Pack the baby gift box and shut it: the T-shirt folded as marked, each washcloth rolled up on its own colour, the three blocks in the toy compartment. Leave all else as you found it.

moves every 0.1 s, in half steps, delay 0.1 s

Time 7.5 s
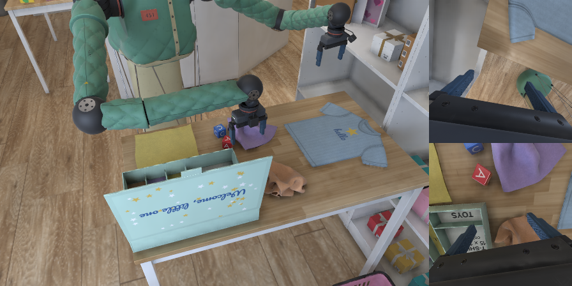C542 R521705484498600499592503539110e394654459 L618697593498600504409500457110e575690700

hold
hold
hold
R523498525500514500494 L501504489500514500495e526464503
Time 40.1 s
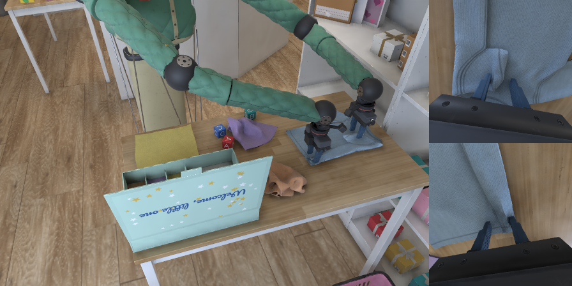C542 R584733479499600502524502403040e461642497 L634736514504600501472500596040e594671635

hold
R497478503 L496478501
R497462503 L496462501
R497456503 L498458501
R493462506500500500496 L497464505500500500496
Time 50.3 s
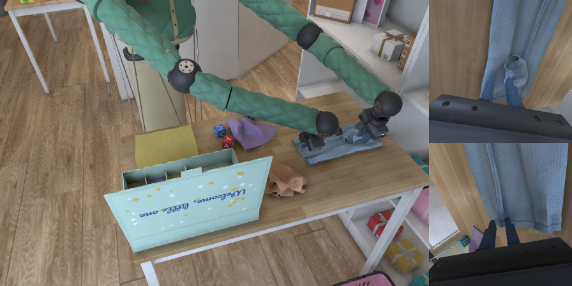C542 R576730495485585551520553418020e463648502 L633728497497596527473474593022e591666603

R483430492470500490500 L495446495475490492500
R478422496471500492500 L493442496477490492500
R482442497482502495500 L495456497486494494500
hold
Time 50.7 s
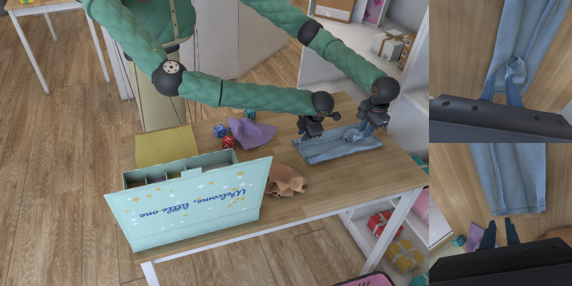C542 R574717493491595531523532408020e451640487 L633718496502599511465491593022e594666612

hold
hold
hold
hold
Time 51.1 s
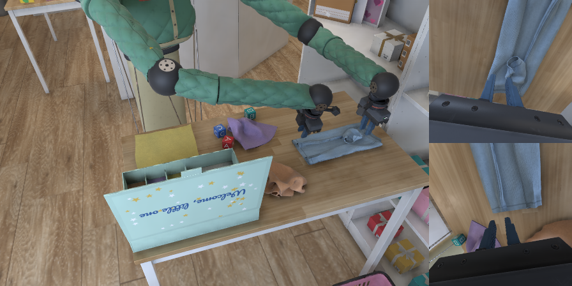C542 R573715492492595529523530407020e450638485 L633717495503600509464493593022e594666613

L493492504
R495494504 L495492504
L497494503
R498496501
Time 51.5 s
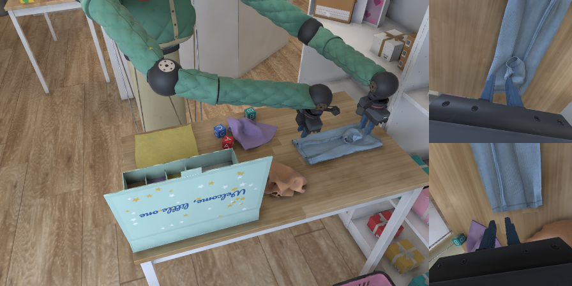C542 R573714493492595529523530407020e450638485 L632716495503600509464493593022e594666614

hold
hold
R452482501494500500503 L482494503498484501500
R411468500489500497507 L466492503498470499500
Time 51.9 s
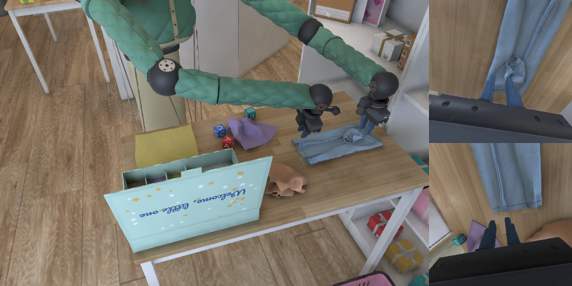C542 R573714493492595529523530407020e450638485 L632716495503600509464493593022e594666614

R393464495488500495500 L455488502497466497500
R396466498489500497509e418494450 L454490500497466497503
R400468499489500497500 L461492501498466499500
R398470499489500497503 L461498503498464499500
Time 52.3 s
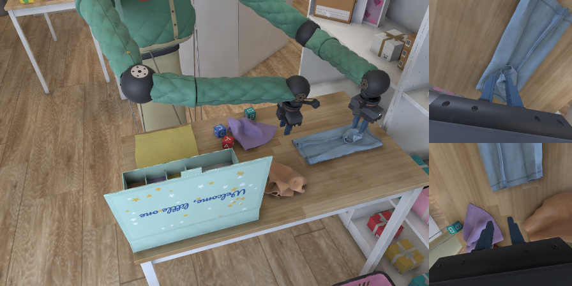C542 R553708492494598520524521405030e430635471 L624715496502600507443496582022e592670616

R400472499489500499500 L463496502498466499500
R396472498489500499503 L461498501498464499500
R398474499489500499500 L458494497498466499500e475530484
R396478500489500497504 L453494496498466499505e472532483
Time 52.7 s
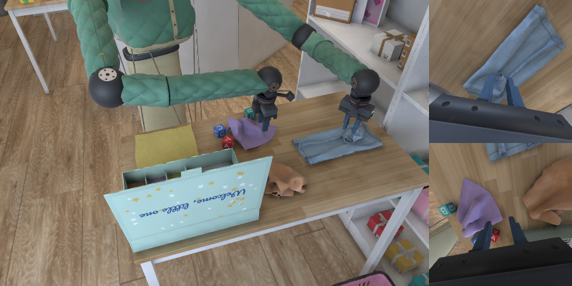C542 R532702492497599512524512404036e409630461 L617715496502600505423498564025e589675618

R398486499489500497500 L453496496498466499500
R396492498489500499500 L458498497498466499500
R401496501494500500500 L456502498499466498500
R403498502 L455502496500468500500
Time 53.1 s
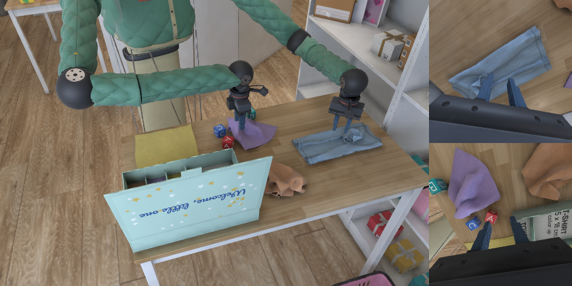C542 R510698492499600503524503403040e390626456 L607714495502600504410500543030e584681618

R403500502 L455506496500470500500
R403500502 L453508496500470500500e483514484
R404498504 L453512496500468500500e494504487
R405494504 L458512497500470500500e489508484
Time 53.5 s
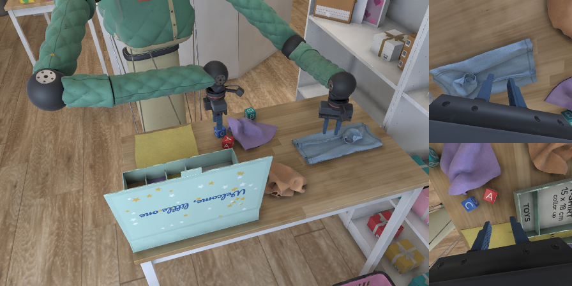C542 R490699492499600502524502403040e371625454 L598716494501600504402500520030e580686617

R403496502 L455518496500470500500
R402496500 L452522493500468500500
R402498500 L452526493500468500500
R404498500e411488515 L452526493500470500500
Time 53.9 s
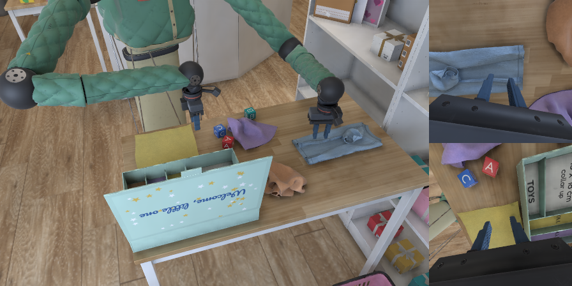C542 R469698492499600502524502403040e350624455 L588721493500600504400500497030e575690616

R402496500e410484519 L452528493500470500500
R405496502e411484523 L455526494500472500500
R405496502 L470516498500482500500
R407496501
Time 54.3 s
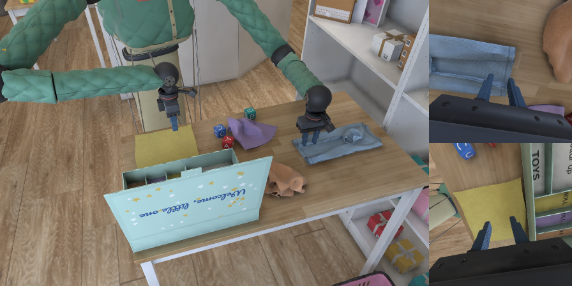C542 R447698492499600502524502403040e324620461 L577728492499600504404500473030e567698614

R409498503
R416500503
R449500502
hold
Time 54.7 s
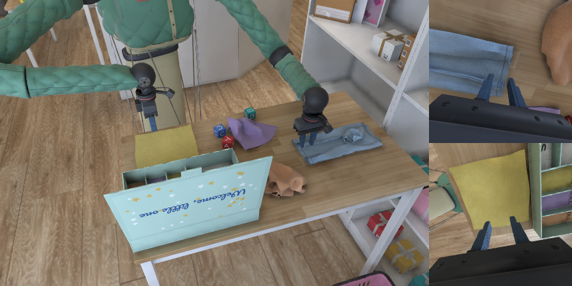C542 R428698492499600502524502403040e306618469 L577728492499600504404500472030e567698614

hold
R502498501
hold
L499496502
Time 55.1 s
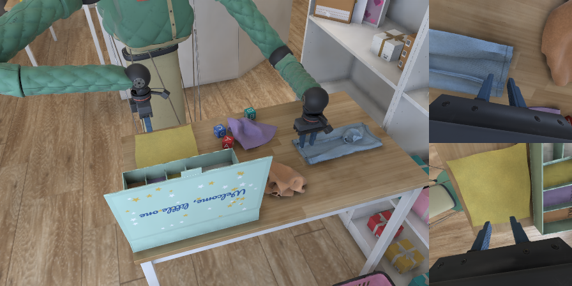C542 R428698492499600502524502403040e306618469 L577728491499600504404500472030e566698614

R501498504
R503500503 L501498502
L502500501
hold
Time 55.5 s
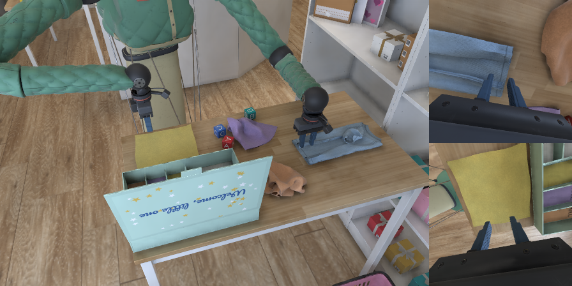C542 R428698492499600502524502403040e307618469 L577728491499600504404500472030e567698614

hold
hold
L501516504
L503534503
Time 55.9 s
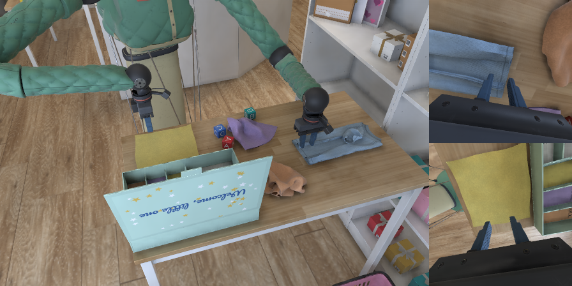C542 R428698492499600502524502403040e307618469 L577728491499600504404500472030e567698614

L503538503
L503530503
L501522504
L501514502
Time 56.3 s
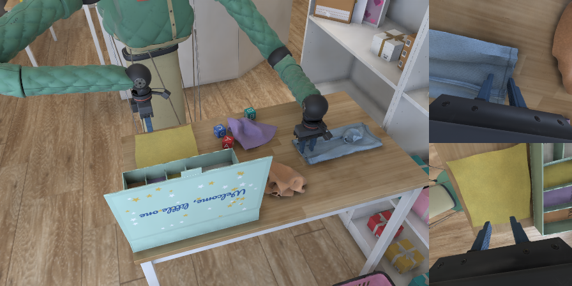C542 R428698492499600502524502403040e307618469 L578736492499600504404500472030e565699615

hold
L501500502500500500493
L503502503
L505500503500500500490
L507500504
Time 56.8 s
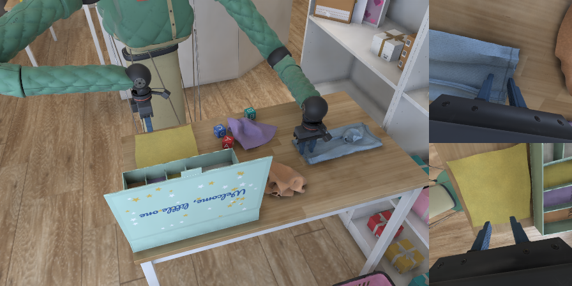C542 R428698492499600502524502403040e307618469 L578738492499600504404500472029e565700616

L508502506500500500492
L508500506
L506500507500500500496
L505502505
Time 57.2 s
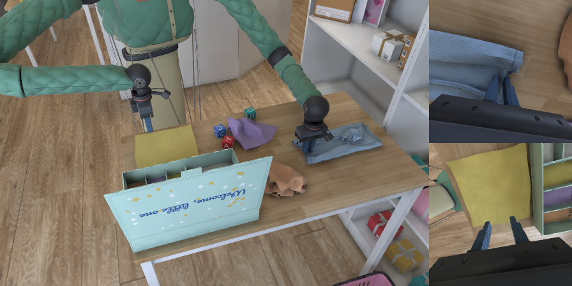C542 R428698492499600502524502403040e307618469 L580738492499600504404500472012e566699616

L505502505500500500497
L507502504
hold
L503502503
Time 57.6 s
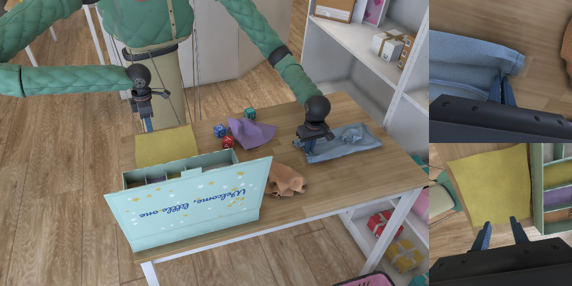C542 R428698492499600502524502403040e307618469 L581738493498600504404500472004e566699617

hold
L501502502500500500490
L501502502
hold
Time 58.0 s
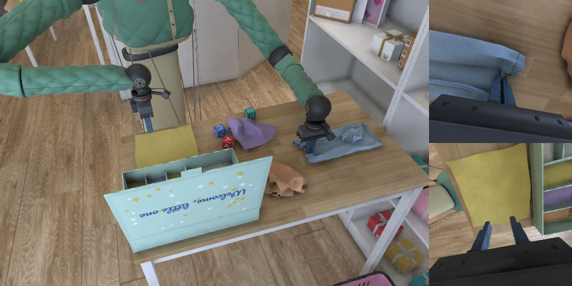C542 R428698492499600502524502403040e307618469 L581738493498600504404500472003e566699617

hold
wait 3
L501482504
L504462505
L507452504
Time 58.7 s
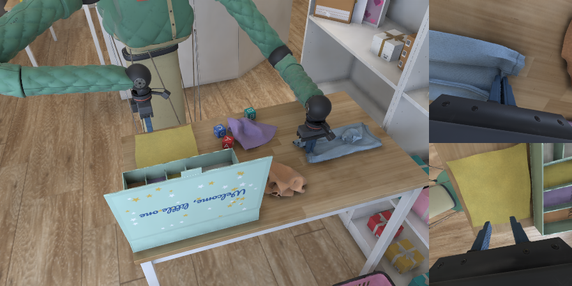C542 R428698492499600502524502403040e307618469 L581737493498600504404500472003e566699617

L509454504
L512454505
L514454506
L521452509e531472491
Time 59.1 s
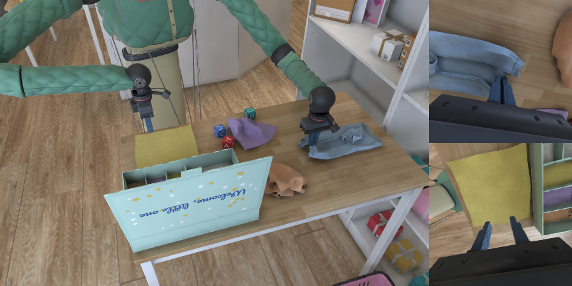C542 R428698492499600502524502403040e307618469 L584727493499600504404500472003e569696616

L526450509499500504500e548454499
L533450514498500507500e558440507
L540452518498500507500e552446508
L547458518498498507500e541456507
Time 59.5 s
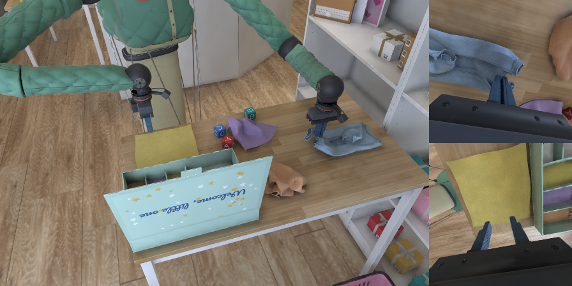C542 R428698492499600502524502403040e307618469 L589717495497600504404498472003e579687618

L547466514498500507500e541452505
L550470515498500507500e535456505
L553476518498500509500
L551482519496500509500
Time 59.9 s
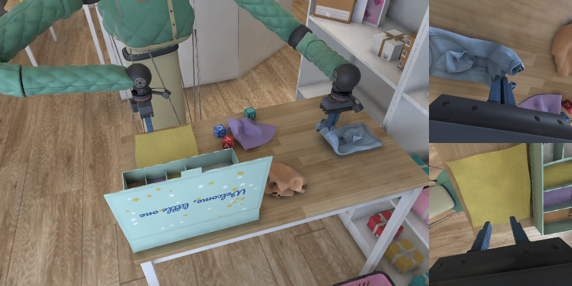C542 R428698492499600502524502403040e307618469 L600710498492600502404493472003e588677622

L555484520498500507500
L553488520498500507500
L555490520498500507500
L553500518498500507500
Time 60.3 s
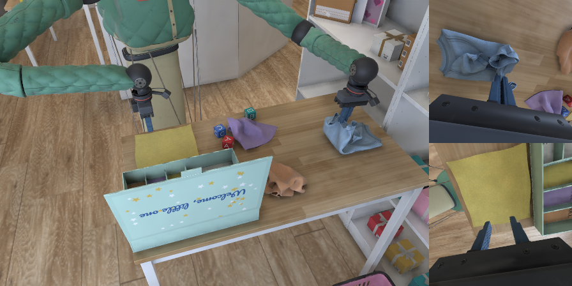C542 R428698492499600502524502403040e307618469 L612707502485599501405486472003e591673625

L551508519498500507500
L547516520498500507500
L545520519498500507500
L542522517498500507500
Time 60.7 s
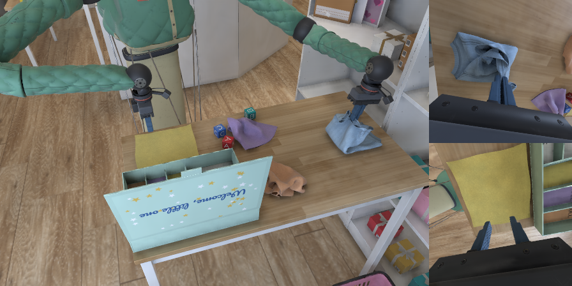C542 R428698492499600502524502403040e307618469 L623710506480598499406480473003e593671627

L540524516497498505500
L535526513
L529528508499500502500
L522530506
